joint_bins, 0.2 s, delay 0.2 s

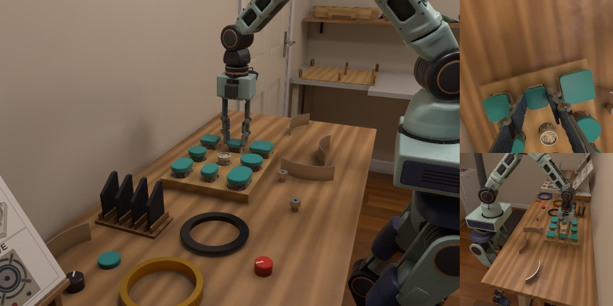R joints -16 36 -21 102 18 45 75, 527 3 69, 0 1 -100, -100 -2 0, 41. Torso joints 406. Base. Camera 149 1008 496, 33 -85 -41, -93 -37 0

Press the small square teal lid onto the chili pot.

128 126 127 127 127 131 129 58 128 128 128 128
